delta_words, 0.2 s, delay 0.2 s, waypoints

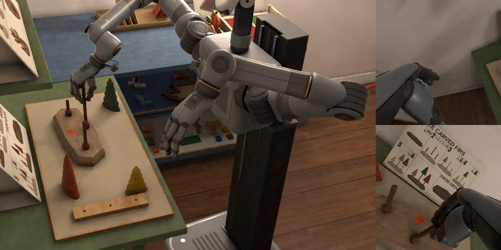R -319 1116 1649, 0 100 -1, -94 0 -34, 7, tips 16 32 124, 24 56 125, 6 54 125, -13 40 66. L 32 880 1131, 0 100 0, 72 0 69, 96, tips 17 13 122, 29 -106 123, 6 -107 125, -18 -107 121. Camera 1297, 3 59 80, 100 -5 0

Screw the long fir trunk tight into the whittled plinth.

R right 0 cw 29 tipright 1 close 7t502517495i499491496m500494495r500500497 L right 0 cw 1
